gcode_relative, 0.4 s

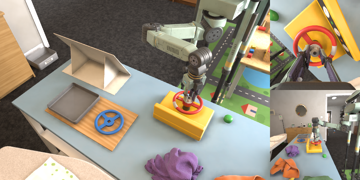R 632 151 133, 0 0 -100, 89 -45 0, 27. Base. Camera 1264 410 890, -48 -48 -74, -69 73 -2

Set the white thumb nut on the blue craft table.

G91 G1 X-1.2 Y14.8 Z23.1 A0.1 B0.0 C-4.5 S19.5
